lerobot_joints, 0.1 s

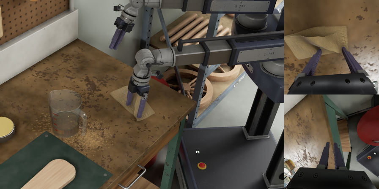R joints 1 72 83 12 -68 -118, 696 -133 37, 38 19 -90, -82 -38 -43, 14. L joints 8 84 103 -2 -84 16, 655 259 16, 9 4 -99, -41 91 0, 70. Torso joints 643. Camera 949 1610 1287, -17 -74 -65, -98 15 9
{"right_j1.pos": 0.7, "right_j2.pos": 71.5, "right_j3.pos": 83.4, "right_j4.pos": 11.9, "right_j5.pos": -67.6, "right_j6.pos": -118.1, "right_grip.pos": 17, "left_j1.pos": 7.8, "left_j2.pos": 84.4, "left_j3.pos": 102.8, "left_j4.pos": -1.6, "left_j5.pos": -84.3, "left_j6.pos": 16.4, "left_grip.pos": 87, "t1.pos": 643.2}

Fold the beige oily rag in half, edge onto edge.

{"right_j1.pos": 0.7, "right_j2.pos": 71.6, "right_j3.pos": 83.5, "right_j4.pos": 11.9, "right_j5.pos": -67.6, "right_j6.pos": -118.1, "right_grip.pos": 17, "left_j1.pos": 5.5, "left_j2.pos": 60.2, "left_j3.pos": 78.5, "left_j4.pos": -7.1, "left_j5.pos": -73.3, "left_j6.pos": 22.6, "left_grip.pos": 74, "t1.pos": 643.2}
